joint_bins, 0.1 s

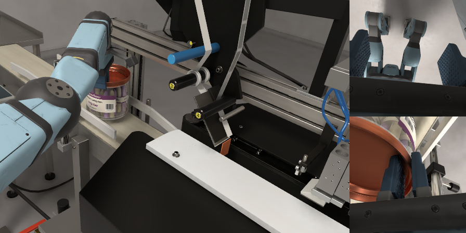R joints 85 18 -59 21 59 -89 -80, 873 -418 158, 11 -2 -99, -98 17 -12, 13. L joints 104 12 -82 88 -77 102 -102, 550 -25 334, 0 0 -100, 0 -100 0, 94. Torso joints 185. Camera -4 -555 566, 86 -9 -50, -4 -99 11

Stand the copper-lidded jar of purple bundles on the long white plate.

128 129 129 130 128 127 128 0 128 128 128 128 128 128 128 255 128
